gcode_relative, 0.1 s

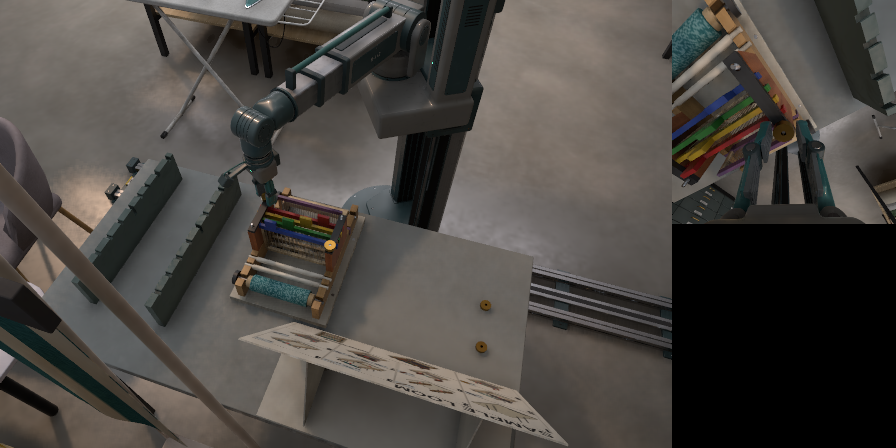R 497 395 179, 0 0 -100, 47 -88 0, 31. Base. Camera 491 1188 1109, -13 -58 -81, -97 22 -1

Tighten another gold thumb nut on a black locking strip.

G91 G1 X0.0 Y0.0 Z0.0 A0.0 B0.0 C-6.2 S31.3
